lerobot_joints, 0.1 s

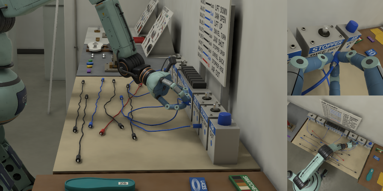R joints 16 51 98 37 -51 83, 631 -319 909, 66 -68 -31, -74 -67 -10, 10, tips 0 -12 145, 12 7 145, -11 5 145. Torso joints 280. Base. Camera 401 -1763 1344, 7 96 -28, 100 -6 2
{"j1.pos": 16.2, "j2.pos": 51.1, "j3.pos": 98.1, "j4.pos": 36.6, "j5.pos": -50.9, "j6.pos": 83.4, "grip.pos": 7, "thumb_x.pos": 0.0, "thumb_y.pos": -12.2, "thumb_z.pos": 144.8, "index_x.pos": 11.9, "index_y.pos": 6.9, "index_z.pos": 145.1, "middle_x.pos": -11.2, "middle_y.pos": 5.3, "middle_z.pos": 145.1, "t1.pos": 280.0, "forward.pos": 0.0, "left.pos": 0.0, "turn_left.pos": 0.0}

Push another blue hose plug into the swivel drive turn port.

{"j1.pos": 17.2, "j2.pos": 51.3, "j3.pos": 102.0, "j4.pos": 26.5, "j5.pos": -54.5, "j6.pos": 84.9, "grip.pos": 0, "thumb_x.pos": 0.0, "thumb_y.pos": -4.5, "thumb_z.pos": 140.8, "index_x.pos": -1.5, "index_y.pos": -0.5, "index_z.pos": 137.5, "middle_x.pos": -0.3, "middle_y.pos": -1.0, "middle_z.pos": 138.8, "t1.pos": 280.0, "forward.pos": -0.1, "left.pos": 0.0, "turn_left.pos": 0.0}
